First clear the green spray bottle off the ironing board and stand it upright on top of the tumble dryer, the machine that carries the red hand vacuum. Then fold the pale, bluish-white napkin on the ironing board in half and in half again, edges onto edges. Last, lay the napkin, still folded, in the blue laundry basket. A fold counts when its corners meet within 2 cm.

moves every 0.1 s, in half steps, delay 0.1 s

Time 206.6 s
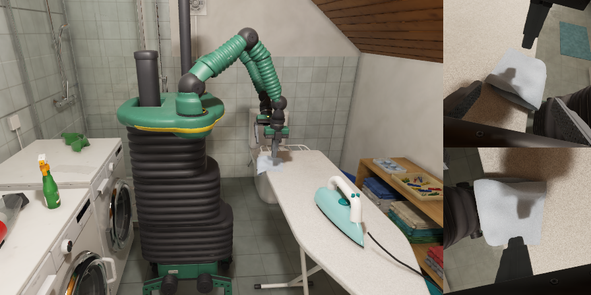C522 R564642569500600505600500507000e525507565 L562636600504579439400500494110e523520672

R548522479496500500500
R558528476494500500500
R554530478494500500500
R543530483496500498500
R525532488
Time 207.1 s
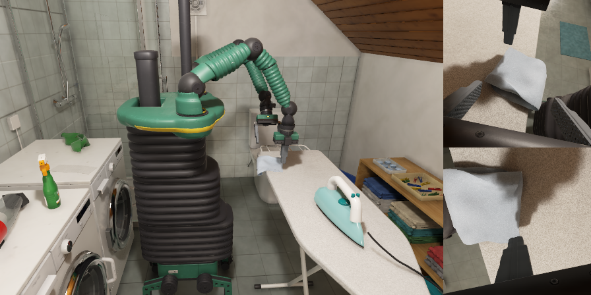C522 R576649564499600501600501507000e531517567 L562636600504579439400500494110e523520672

R511532493
R502530496
R498526498
R498514500
hold
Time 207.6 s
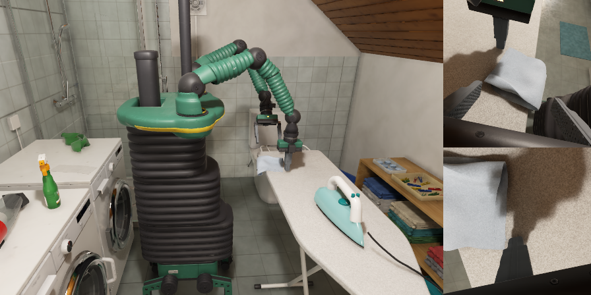C522 R580658563499600500600500507000e534526567 L562636600504579439400500494110e523520672

hold
hold
hold
hold
R498496498
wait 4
R498498498
R498500498
hold
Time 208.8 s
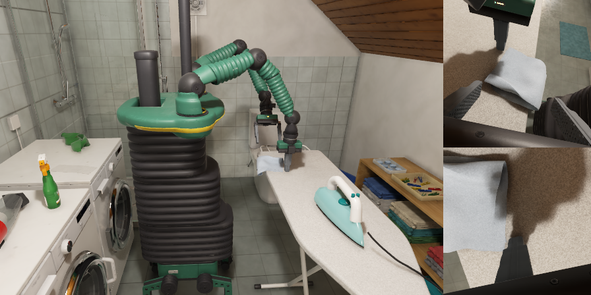C522 R580658563500600500600500507000e535526567 L562636600503579439400500494110e523520672

R498500498
hold
R498500498
hold
R496500500
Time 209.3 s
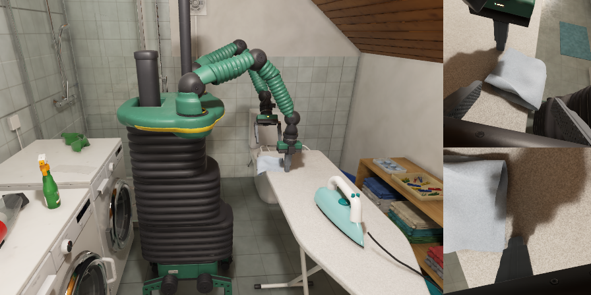C522 R580659563500600500600500507000e535526567 L562636600503579439400500494110e523520672

R490500499
R484500497
R482500497
R486500497
hold
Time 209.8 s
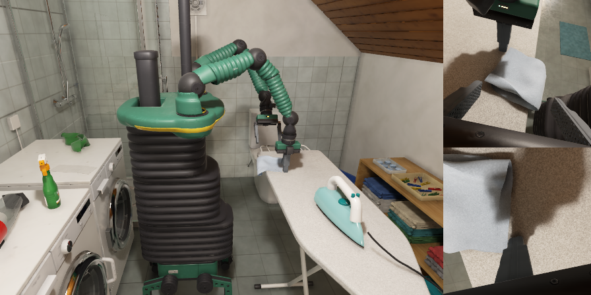C522 R578659563500600500600500507000e534526567 L562636600504579438400500494110e523520672

hold
hold
hold
R498482498
R496470500
R483468511e488474505
